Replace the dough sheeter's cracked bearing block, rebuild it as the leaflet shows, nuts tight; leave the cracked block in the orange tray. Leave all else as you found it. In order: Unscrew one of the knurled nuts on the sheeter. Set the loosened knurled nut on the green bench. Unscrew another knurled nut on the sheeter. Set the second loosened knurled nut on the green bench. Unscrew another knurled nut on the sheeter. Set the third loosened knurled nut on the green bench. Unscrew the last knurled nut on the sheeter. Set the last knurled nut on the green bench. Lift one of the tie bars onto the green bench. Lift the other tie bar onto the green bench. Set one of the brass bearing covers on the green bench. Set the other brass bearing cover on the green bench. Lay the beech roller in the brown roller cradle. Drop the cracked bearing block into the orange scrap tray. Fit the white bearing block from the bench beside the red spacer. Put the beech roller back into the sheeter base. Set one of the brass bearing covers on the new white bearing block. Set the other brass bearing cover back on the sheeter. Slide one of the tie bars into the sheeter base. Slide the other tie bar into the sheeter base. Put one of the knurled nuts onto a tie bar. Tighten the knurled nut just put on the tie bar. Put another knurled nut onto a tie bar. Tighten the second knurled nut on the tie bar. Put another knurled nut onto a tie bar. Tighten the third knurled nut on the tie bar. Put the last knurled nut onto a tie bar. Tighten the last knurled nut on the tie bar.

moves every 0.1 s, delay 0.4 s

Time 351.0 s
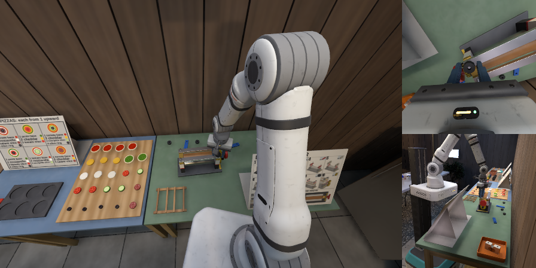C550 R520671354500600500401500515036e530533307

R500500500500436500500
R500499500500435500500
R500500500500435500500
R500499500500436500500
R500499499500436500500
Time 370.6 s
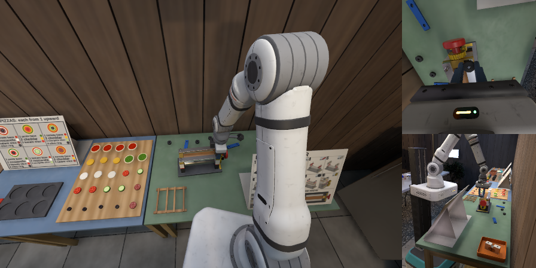C550 R520671354500600500481500402025e530533307

R501500498500563500500
R500500498500563500500
R500500498500563500500
R500500498500563500500
R500500498500563500500
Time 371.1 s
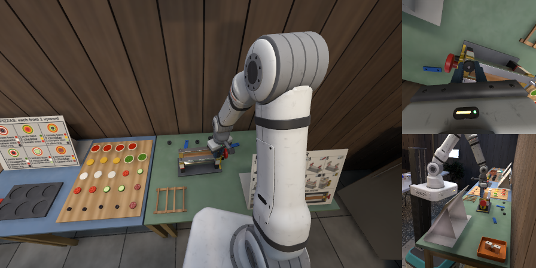C550 R520671354500600500408500461025e530533307

R500500498500563500500
R499500498500563500500
R499500498500563500500
R499500499500560500500
R499500499500540500500
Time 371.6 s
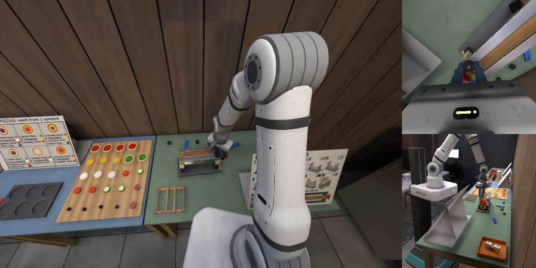C550 R520671354501600500430500572025e530533307

hold
hold
R499500499500502500500
hold
hold
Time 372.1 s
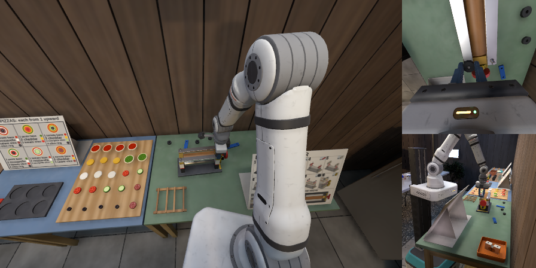C550 R520671354500600500499500600025e530533307

R499500499500501500517
hold
hold
hold
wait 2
R500496500
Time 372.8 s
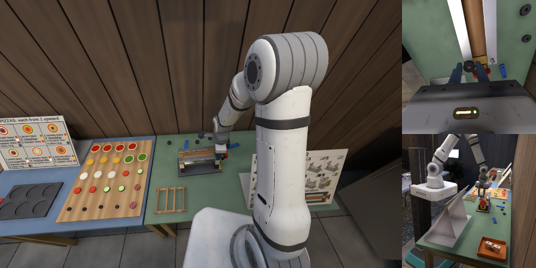C550 R520671354501600500501500600041e530533307

R500488500
R500481500500495501500
R500478501500487501500
R499481508500475500505
R498487519500464500500
R496497532500454500500
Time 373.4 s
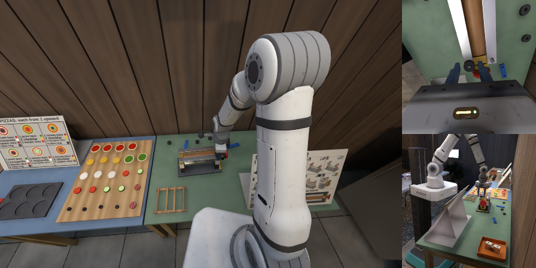C550 R520668353500600500501500600042e531531303

R495507546500447500497
R494515556500442500500
R493517560500440500500
R493518561500439500500
R493518560501438500500
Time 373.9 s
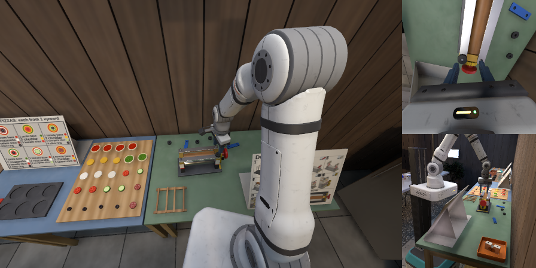C550 R520662361500600500455500589047e531531304

R494525557501441500500
R495535553501446500500
R496546542501458500500
R496552527501472500500
R497547513501485500500
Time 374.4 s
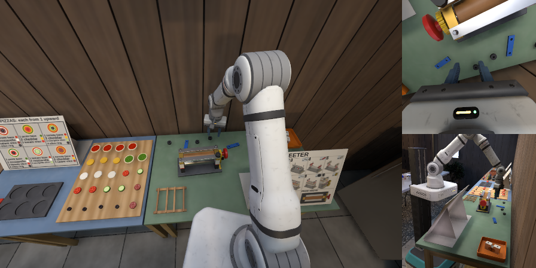C550 R516671393500600499400500496044e528551328

R498534505
R500519501
hold
R500502499500500500500
hold
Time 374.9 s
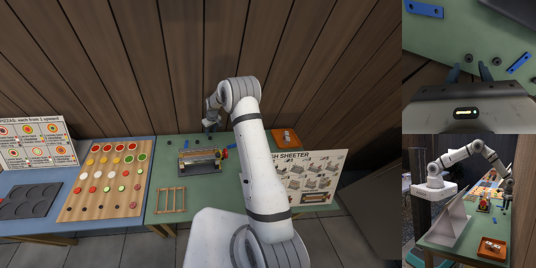C550 R514691408500600499416500445044e526570340

hold
hold
hold
hold
R500508500
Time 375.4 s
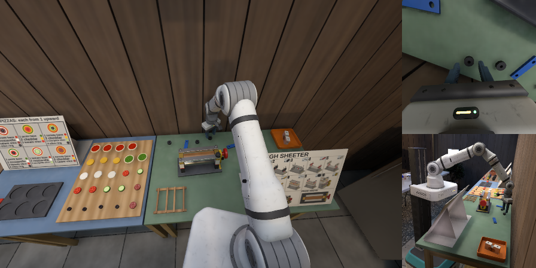C550 R514697408500600500417500444044e526573342

R500517501
R500522501
R500518501500500500460
R500510500500500500460
R500504500501500500460
R500500500501500500460
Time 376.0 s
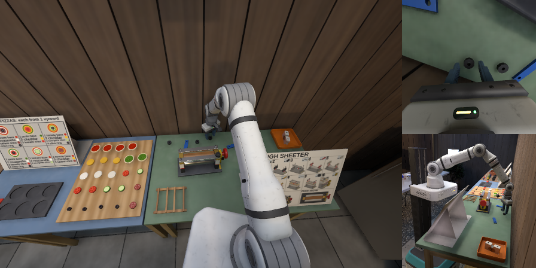C550 R514702409500600500417500444044e525577344

hold
hold
R500499500500499500500
R500494500500497500500
R500488499500492500500
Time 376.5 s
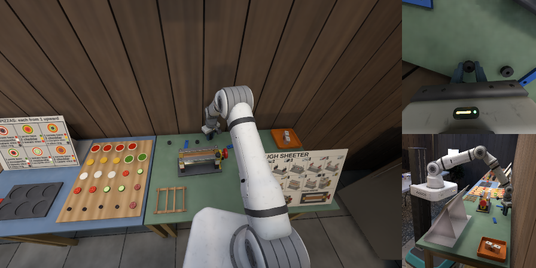C550 R514705409500600500417500444026e525579345

R500478496500482500500
R501469491500471500500
R502460479500460500500
R504455467499452500500
R505453460499446500500
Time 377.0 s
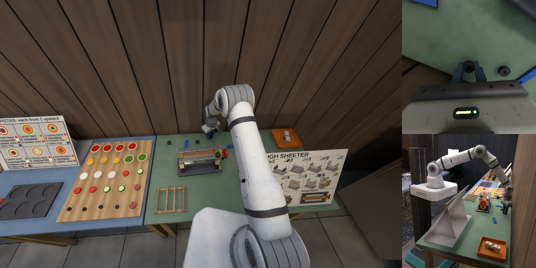C550 R514700408500600500424500435025e525576343

R505452457499444500500
R505453456499443500500
R505453456499443500500
R505455457500444500500
R505459459500445500500
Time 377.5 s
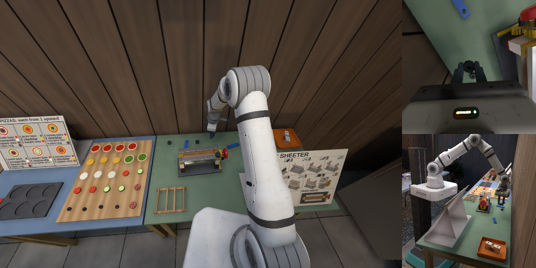C550 R515681395500600500487500401025e527558333

R504474466499448500500
R503492474499450500500
R501511485499456500500
R501522492500463500500
R500521497500475500500
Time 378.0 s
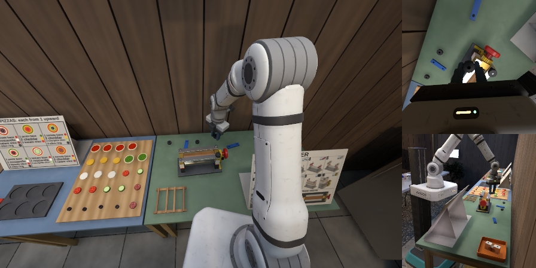C550 R518658373500600500580501440025e531534309

R500514499500486500500
R500505500
R501502499500498500500
hold
R500500500
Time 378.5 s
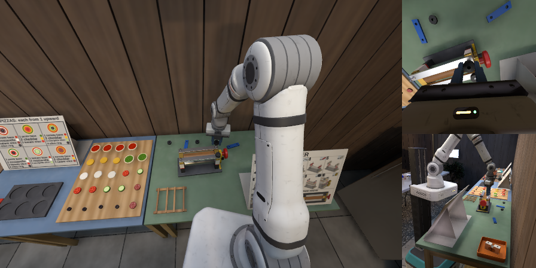C550 R518665368500600500599500490025e530535309

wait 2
R500500500
R500501499
R500502499
R500504500
R500504500
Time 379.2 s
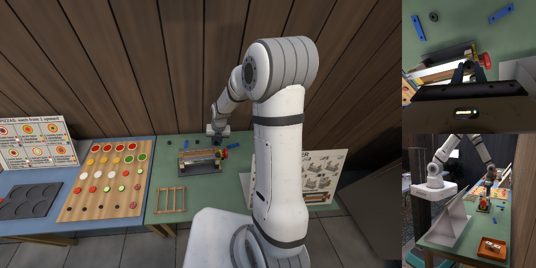C550 R518666368500600499600500493025e530535311

R500505500
R500504500
R500506500
R500505500
R500505500
